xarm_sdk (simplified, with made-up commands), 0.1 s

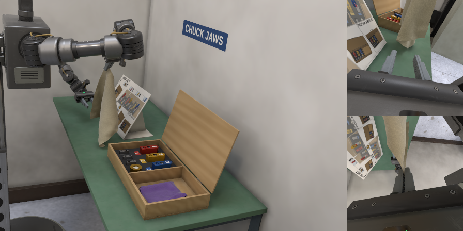R 427 -26 421, -22 55 -81, -93 -38 0, 2. L 405 182 140, 19 -95 -26, -98 -20 0, 40. Base. Camera -77 -1770 880, 44 83 -35, 90 -43 12
right.set_servo_cartesian([427.2, -26.3, 420.7, -180.0, 36.1, -67.9])
right.set_gripper_position(14)
left.set_servo_cartesian([404.6, 182.2, 139.5, 179.0, -75.1, -77.6])
left.set_gripper_position(312)
base.move(0.0, 0.0, 0.0)

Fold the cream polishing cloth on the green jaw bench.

right.set_servo_cartesian([432.0, -23.1, 424.5, -180.0, 36.1, -74.2])
right.set_gripper_position(1)
left.set_servo_cartesian([401.7, 176.6, 141.0, 179.2, -74.3, -74.4])
